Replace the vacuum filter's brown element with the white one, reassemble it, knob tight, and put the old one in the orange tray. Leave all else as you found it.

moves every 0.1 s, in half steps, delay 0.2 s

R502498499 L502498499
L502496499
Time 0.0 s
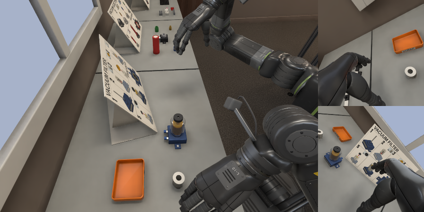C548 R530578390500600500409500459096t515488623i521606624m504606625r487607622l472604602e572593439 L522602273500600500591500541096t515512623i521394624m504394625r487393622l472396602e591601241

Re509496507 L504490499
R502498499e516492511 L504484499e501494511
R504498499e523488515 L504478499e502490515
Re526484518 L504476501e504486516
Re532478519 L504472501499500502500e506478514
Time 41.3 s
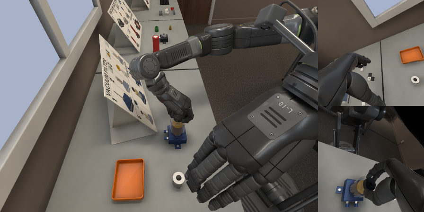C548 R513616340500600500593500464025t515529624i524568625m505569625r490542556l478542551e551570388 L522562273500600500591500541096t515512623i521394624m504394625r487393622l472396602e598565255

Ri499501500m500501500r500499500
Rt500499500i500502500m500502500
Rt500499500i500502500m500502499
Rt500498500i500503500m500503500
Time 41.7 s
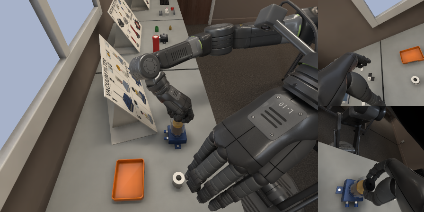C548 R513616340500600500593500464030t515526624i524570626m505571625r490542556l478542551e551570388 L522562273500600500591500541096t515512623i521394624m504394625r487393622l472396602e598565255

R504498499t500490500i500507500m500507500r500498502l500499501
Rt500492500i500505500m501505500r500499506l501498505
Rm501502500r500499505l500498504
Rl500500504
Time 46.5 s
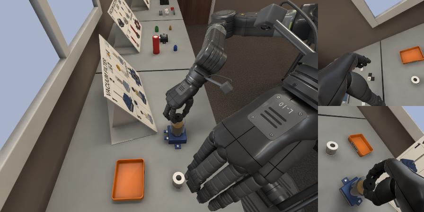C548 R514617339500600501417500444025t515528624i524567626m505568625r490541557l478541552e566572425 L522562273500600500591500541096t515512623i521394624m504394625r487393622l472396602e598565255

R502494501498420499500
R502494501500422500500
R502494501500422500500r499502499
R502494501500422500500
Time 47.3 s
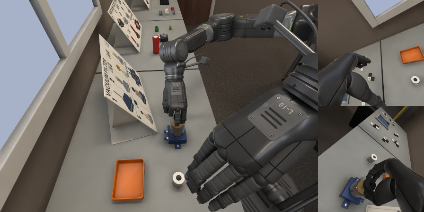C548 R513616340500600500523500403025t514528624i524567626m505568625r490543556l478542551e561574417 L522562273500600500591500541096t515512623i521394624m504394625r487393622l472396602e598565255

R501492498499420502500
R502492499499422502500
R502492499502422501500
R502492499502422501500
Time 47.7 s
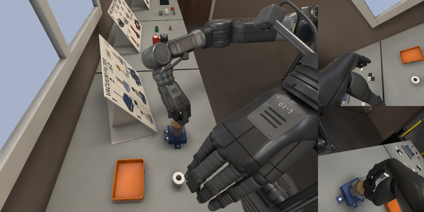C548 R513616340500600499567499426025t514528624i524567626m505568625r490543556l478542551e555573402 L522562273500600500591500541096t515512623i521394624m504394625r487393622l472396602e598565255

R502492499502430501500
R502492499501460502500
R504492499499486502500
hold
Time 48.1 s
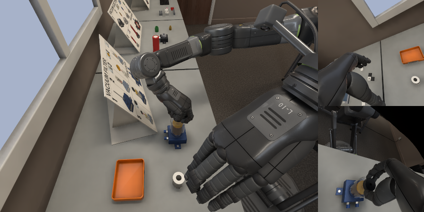C548 R513616340500600500593500464025t514528624i524567626m505568625r490543556l478542551e551570388 L522562273500600500591500541096t515512623i521394624m504394625r487393622l472396602e598565255

hold
Rt502522493i498487496m501489496
R502492499502500501500t501505499i500497499m500497499
Rt500499500i500501500m500501500
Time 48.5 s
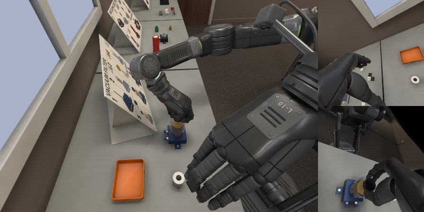C548 R513616340500600500593500464025t514527624i524567626m506568625r490543556l478542551e551570388 L522562273500600500591500541096t515512623i521394624m504394625r487393622l472396602e598565255

Rt500499500i500501500m499501500
Rt500499500i499501500m500501500
Rt500498500i500502500m500502500
Rt500493500i500506500m500507500r500499502l500499501
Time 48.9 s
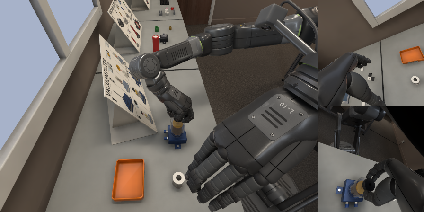C548 R513616340500600500593500464030t514525624i524569626m505570626r490543556l478542551e551570387 L522562273500600500591500541096t515512623i521394624m504394625r487393622l472396602e598565255

Rt501492500i500508500m501509500r501496504l500500503
Ri500505500m501506500r500499505l500499504
Rt501498500m501501500r500499503l501497504
R504498499500512500500m500498500r500501504l501498505
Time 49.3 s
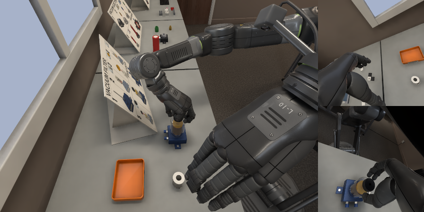C548 R513616340500600500593500464045t515518624i524577626m506578626r490541559l478541554e551570387 L522562273500600500591500541096t515512623i521394624m504394625r487393622l472396602e598565255

R504500499500546500500r500500504e508506546
R504498501500578500500m500499500
R505498504500594500500r500500502l500500502
R506496502498598501500
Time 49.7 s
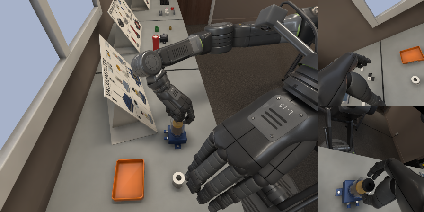C548 R513616340500600501573501432044t515517624i524576626m506576626r490541564l478539559e553571396 L522562273500600500591500541096t515512623i521394624m504394625r487393622l472396602e598565255

R504496499498598501500r500499501e536506593
R504496499498598499500r500499501
R505498497498596499500
R505500497498594501500
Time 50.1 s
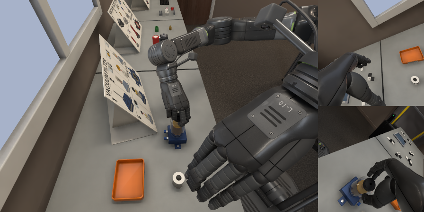C548 R514616340500600501511501401044t515517624i524576626m506576626r490540566l478539560e560573416 L522562273500600500591500541096t515512623i521394624m504394625r487393622l472396602e598564255

R505498497499592502500
R505498497499590502500
R503496497498588501500
R503496497498588499500e504512501
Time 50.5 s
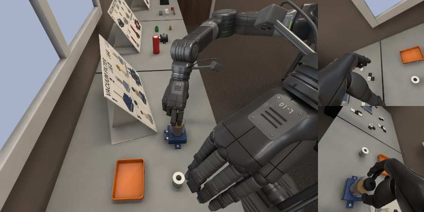C548 R514616340500600501455501411044t515517624i524576626m506576626r490540566l478539560e566571426 L522562273500600500591500541096t515512623i521394624m504394625r487393622l472396602e598565255

R503498497500592500500
R503498497500594500500
R501498496500596500500
R501498498500596500500
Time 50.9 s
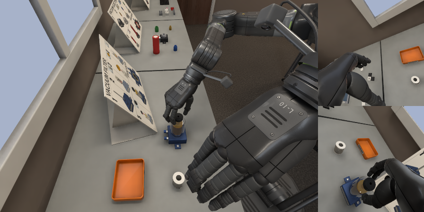C548 R514616339500600500410500456044t515517624i524576626m506576626r490540566l478539560e565574424 L522562273500600500591500541096t515512623i521394624m504394625r487393622l472396602e598564255

R503500497502596501500e462510427
R502500499502594501500
R502496499502566501500
R504496499502530499500
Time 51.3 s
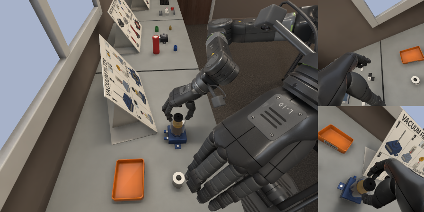C548 R513616339499600499404499530044t515517624i524576626m506576626r490540566l478539560e559577410 L522562273500600500591500541096t515512623i521394624m504394625r487393622l472396602e598565255

hold
Rt500502500i500497500m500498500
Rt500505500i500494500m500494500
Ri500493500
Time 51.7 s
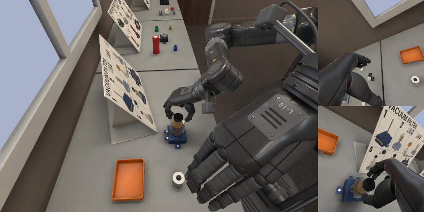C548 R514616339500600500407500536043t515518624i524576626m506576626r490540566l478539560e557578406 L522562273500600500591500541096t515512623i521394624m504394625r487393622l472396602e598565255

Rt500504500i500493500m500494500
R502498499t500504500i500493500m500494500
Rt500504500i500498499m500497500
Rt500504500m500500499
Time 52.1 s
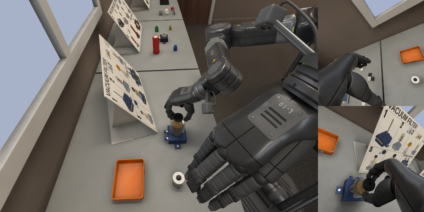C548 R513616339500600500407500536030t515524624i524568626m506569626r490540566l478539560e557578406 L522562273500600500591500541096t515512623i521394624m504394625r487393622l472396602e598565255

Rt500501500
Rt500509498i499491499m500493498r500500499l501500499
Rt502522493i498484496m500485495r500500497l501500497
R502498499500498500500t503533487i497478494m499481493
R504498499500474500500r500500497l501500497
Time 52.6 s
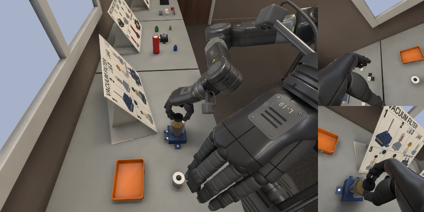C548 R513616339500600500407500536026t515527624i524568626m506568625r490540565l479539559e557578406 L522562273500600500591500541096t515512623i521394624m504394625r487393622l472396602e598565255

R504496499500444500500t503533486r500500497l501501497
R504496499500426500500i497480493e526480565
R504496499500422500500t503532487r500500497l500500498
R504496499500420500500m501483493l500500498
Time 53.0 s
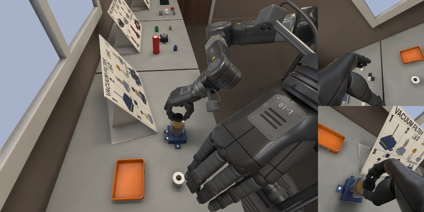C548 R514616339500600500400500504024t515528624i525567626m505567625r490540561l479540555e560576414 L522562273500600500591500541096t515512623i521394624m504394625r487393622l472396602e598565255

R504498499498420499500r500501497l500500498
R504498499498420499500
R504496499498420499500l500501498
R504496499500422500500
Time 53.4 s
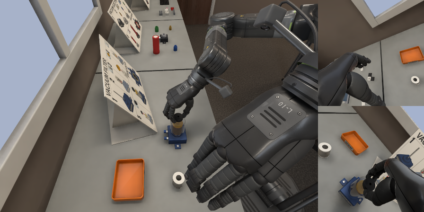C548 R513616339500600500411500455024t515528624i525567626m506567625r490540558l479540553e566572425 L522562273500600500591500541096t515512623i521394624m504394625r487393622l472396602e598565255

R504496499500422500500r499501499
R504496501498422499500
R504496501498420499500
R504496501500420500500t505532487r500502499l500501500
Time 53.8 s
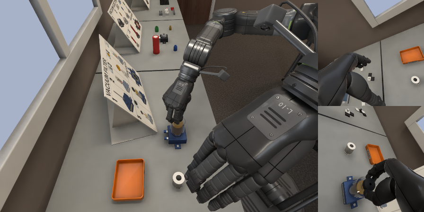C548 R513616340500600501449500414024t514527624i525566626m506567625r490541557l479541551e566571426 L522562273500600500591500541096t515512623i521394624m504394625r487393622l472396602e598565255

R504494499500420500500
R504494499500420500500e469504448
R504494501500422500500
R504494501502420501500
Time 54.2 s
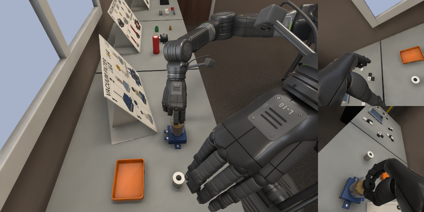C548 R513616340500600500510500401024t515527624i525566626m506567625r490543556l478542551e562573418 L522562273500600500591500541096t515512623i521394624m504394625r487393622l472396602e598565255

R504494499502420501500
R504494499502420501500
R504494501500422500500
R504494501502422501500
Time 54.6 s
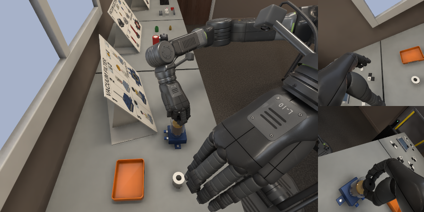C548 R513616340499600500557500418024t515527624i525566626m506567625r490543556l478542551e555573403 L522562273500600500591500541096t515512623i521394624m504394625r487393622l472396602e598565255

R502492501502422501500e478474413
R502492501502448501500t506533487i496480493e485478440
R504492501502478501500
hold
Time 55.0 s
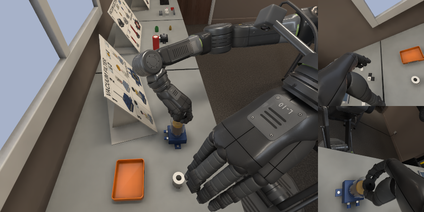C548 R513616339500600499593500462024t516527624i525566626m506567625r490543556l478542551e551570388 L522562273500600500591500541096t515512623i521394624m504394625r487393622l472396602e598564255

hold
Rt504529489i496483494m499485494
Rt502512497i498493498m500494498
Rt500499500i501500500m501500500
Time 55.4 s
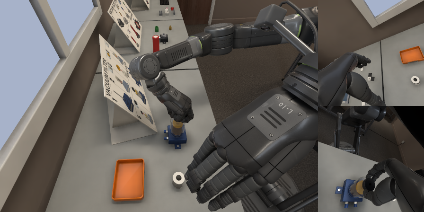C548 R513616340500600500594500465025t515527624i524567626m506567625r490543556l478542551e551569388 L522562273500600500591500541096t515512623i521394624m504394625r487393622l472396602e598564255

Ri501501500m501501500
R502494501t501499500i500502500m500501500
Rt501499500i500502500m500502500
Rt500496499i500504499m500504499
Rt500492500i500508500m500509499r500500503l500500503
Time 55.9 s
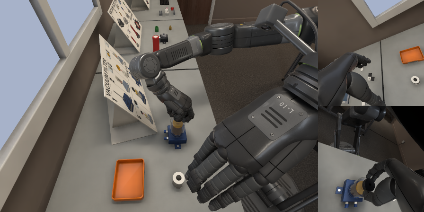C548 R513616340500600500593500464031t516524624i525569626m506571626r490543556l478542551e551569388 L522562273500600500591500541096t515512623i521394624m504394625r487393622l472396602e598564255

Ri499507500m500509499r500498506l500499504
Rt500496500i499504500m500503500r500496505l501497504
R504498499500502500500r500498505l501498504
R504498499500532500500r500499505l500500503
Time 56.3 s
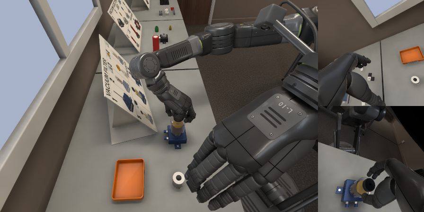C548 R513616340500600500593500464045t516517624i524577626m506578625r490540562l478540555e551569387 L522562273500600500591500541096t515512623i521394624m504394625r487393622l472396602e598565255

R504498499500568500500m500499500r500501503l500500503
R504498501500590500500r500500502
R504498501500596500500e531512598
R504498501498598501500l501500501
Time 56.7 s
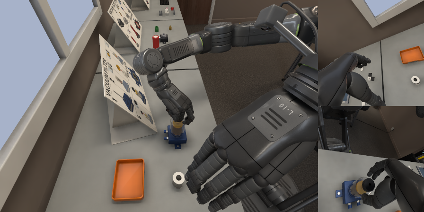C548 R513616340500600501572501430045t516517624i524577625m506577625r490540565l478539559e554572399 L522562273500600500591500541096t515512623i521394624m504394625r487393622l472396602e598565255

R504498499498596501500
R507498498498598499500
R505498497498598499500
R505498497498594501500
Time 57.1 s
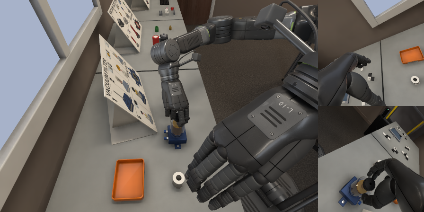C548 R514616340500600501501501400045t516517624i524577625m506577625r490540566l479539560e562573418 L522562273500600500591500541096t515512623i521394624m504394625r487393622l472396602e598565255

R505498497499588502500e522480539
R505498497500586500500
R503496497498588499500e507508506
R503498497498590499500
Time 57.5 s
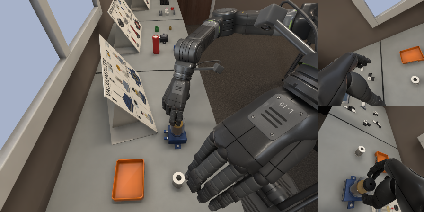C548 R514616340500600501441501420045t516517624i524577625m506577625r490540566l479539560e566570426 L522562273500600500591500541096t515512623i521394624m504394625r487393622l472396602e598565255

R503500497499592502500
R503498497499596502500
R503498497500596500500
R503498497501598498500e463516430
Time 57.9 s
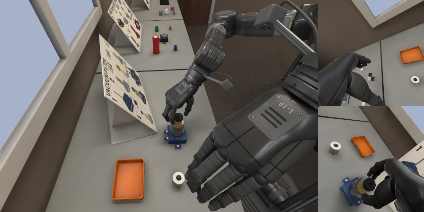C548 R514616339500600499403499474045t516517624i524577625m506577625r490540566l479539560e565574422 L522562273500600500591500541096t515512623i521394624m504394625r487393622l472396602e598564255

R501498498502598499500
R501498498504580501500
R504498499502542501500
hold
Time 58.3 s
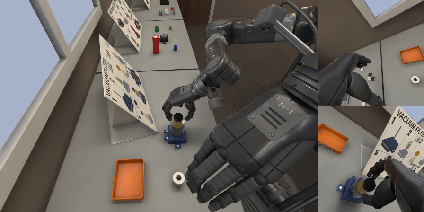C548 R513616339499600499405500530045t516517624i524577625m506577625r490540566l479539560e558578408 L522562273500600500591500541096t515512623i521394624m504394625r487393622l472396602e598565255

hold
R502498499502500499500t499504500i500495500m500495500
hold
Rt500504500i500495500m500495500
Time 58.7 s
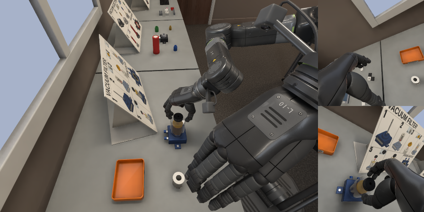C548 R514616339500600500407500536040t515519624i524574625m506574625r490540566l479539560e557578406 L522562273500600500591500541096t515512623i521394624m504394625r487393622l472396602e598565255

Rt500503500i500495500m500495500
Rt500503500i500495500m500495500
R504496501t500503500i500494500m500500499
Rt500503501i499499500m500501500
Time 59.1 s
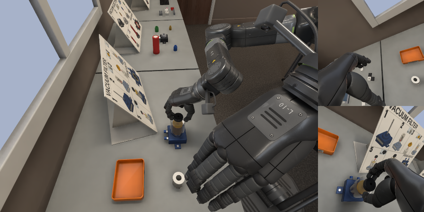C548 R513616339500600500407500536033t515522624i524569626m506570626r490540566l479539560e557578406 L522562273500600500591500541096t515512623i521394624m504394625r487393622l472396602e598565255

Rt500503501m500501500
Rt500504500
Rt500506500
Rt500506500
Rt501512497i499492498m500494498r500500499l500500499
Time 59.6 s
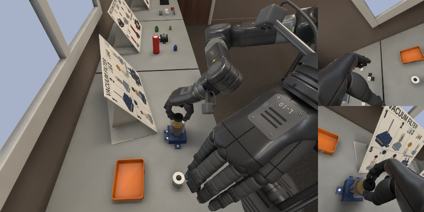C548 R514616339500600500407500536027t515528625i524569626m506571625r490540565l479539559e557578406 L522562273500600500591500541096t515512623i521394624m504394625r487393622l472396602e598565255

Rt502524492i498485496m499487496r500500497l500500497
Rt504534485i498479493m499482493
R502498501500486500500t503527489i498483495m499486495r500500497l501500497
R502498501500456500500t502524491i498486496m500489496r500500497l501501498e514484541
R504496501500432500500l501501498
R504496501500422500500t502526491i498485496r500500497l500500498
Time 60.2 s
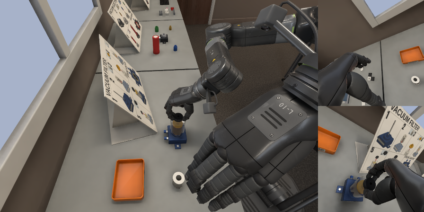C548 R514616339500600500403500523025t515528624i524568625m505569625r490540562l479540556e559577410 L522562273500600500591500541096t515512623i521394624m504394625r487393622l472396602e598564255

R504496501500422500500t502529489i498483495m500487495l500500498
R504496501498422499500t503532486i497482494m500486494r500501497l500500498
R502496501498420499500t503533486i497481494m500485494l500501498
R502496501498420501500r500501498
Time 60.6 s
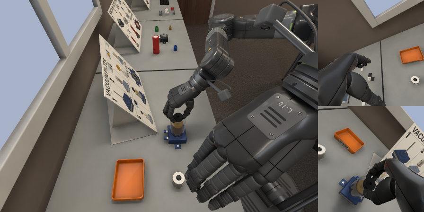C548 R514616339500600501405501467025t515529624i525568625m506569625r490540559l479540553e564574422 L522562273500600500591500541096t515512623i521394624m504394625r487393622l472396602e598564255

R502496501499420502500r500501498l500501499
R502496499500420500500
R502494499500422500500
R502494499498422499500r499502499l500501499
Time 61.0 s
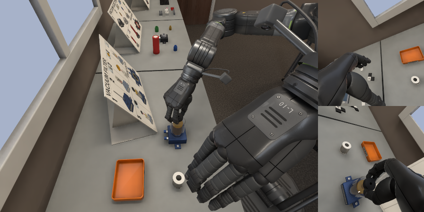C548 R514616340500600501438501421025t515529624i525568625m506569625r490541556l478541552e567571426 L522562273500600500591500541096t515512623i521394624m504394625r487393622l472396602e598564255

R502494499498422499500
R502494499500420500500e475504462
R503494497499420502500
R503494497499420502500t503530488i497483495m500487495
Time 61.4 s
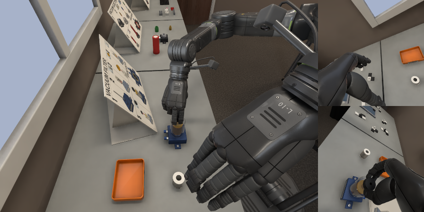C548 R513616340500600500498500400025t515529624i525568625m506569625r490543556l478542551e564572422 L522562273500600500591500541096t515512623i521394624m504394625r487393622l472396602e598565255

R503494497500420500500t504533486i497481494m500485495
R503494497500420500500
R503494497500420500500
R505494497502422501500m499485494
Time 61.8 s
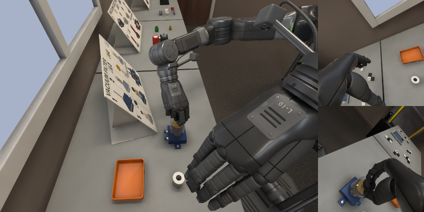C548 R513616340500600500546500411025t515529624i525567625m507569625r490543556l478542551e557574409 L522562273500600500591500541096t515512623i521394624m504394625r487393622l472396602e598565255

R505494497502422501500e472478415
R505492497502420501500
R505492497502434501500
R505492497502464501500
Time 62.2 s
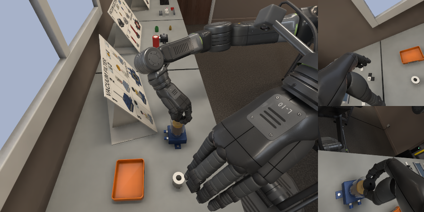C548 R513616340500600499587499450024t515528624i525567625m506568625r490543556l478542551e552570392 L522562273500600500591500541096t515512623i521394624m504394625r487393622l472396602e598565255

hold
hold
hold
Rt501520494i498490497m500492497
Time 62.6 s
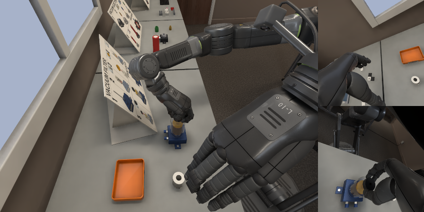C548 R513616340500600499593499464025t516528624i525567625m506568625r490543556l478542551e551569387 L522562273500600500591500541096t515512623i521394624m504394625r487393622l472396602e598565255

Rt500502500i500499500m500499500
Rt500499500i500501500m500501500
Rt500499500i500502500m500502500
Rt500500499i500502500m500502500
Rt500499499i500503500m500503500
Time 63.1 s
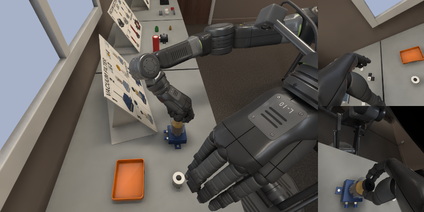C548 R513615339500600500593500464030t516524625i525569626m506570625r490543556l478542551e551569387 L522562273500600500591500541096t515512623i521394624m504394625r487393622l472396602e598565255

Rt500492499i500507500m500508500r500499502l500499501
Rt499490500i499507500r500498506l501497503
Rt499494500i499504500m500504500r500499504l501498506
Rm501500500r500497504l500499504
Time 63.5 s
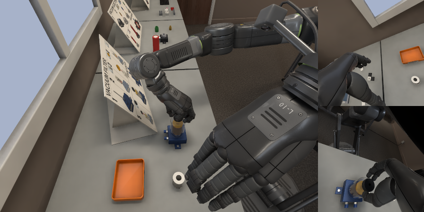C548 R513615339500600500593500464043t516518624i525575626m506576625r490542558l478541552e551569387 L522562273500600500591500541096t515512623i521394624m504394625r487393622l472396602e598565255

R502498501499518502500t500501500m500499500r500498504l500500502
R504498501499554502500t500501500m500499500l500500502
R503500503500584500500
R505498504500594500500r500500502e528516595
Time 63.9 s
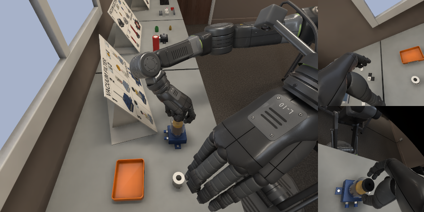C548 R513616339499600500586501449045t515517624i524576626m506576625r490539563l478540556e552571393 L522562273500600500591500541096t515512623i521394624m504394625r487393622l472396602e598564255

R506498502500598500500l500500502
R506498500498598499500r500501501
R505498497498596501500r500501501l501500501e541498586
R505498497498596501500
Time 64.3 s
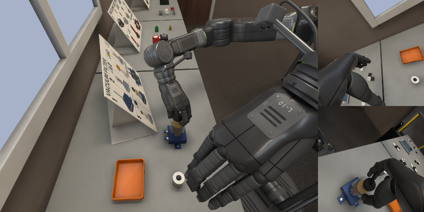C548 R513616340500600501526501403044t515517624i524576626m506576625r490540565l478540559e559574412 L522562273500600500591500541096t515512623i521394624m504394625r487393622l472396602e598564255

R504498499498596499500l501499501
R504498499498592499500
R505498497499588502500
R505498497499586502500e511504513
